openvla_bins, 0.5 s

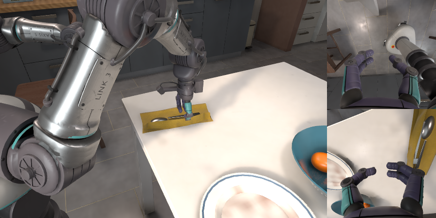R 55 16 573, 3 81 58, -20 -57 80, 15, tips 0 -14 84, 8 13 85, -8 13 84. L -233 -59 694, 2 81 58, 22 57 -80, 26, tips 0 19 96, 8 -18 96, -8 -19 96. Camera 1220, -2 -81 -58

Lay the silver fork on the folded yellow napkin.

128 129 121 128 128 128 49 128 128 128 128 128 128 128 128 128 128 128 128 128 128 128 79 128 128 128 128 128 128 128 128 128
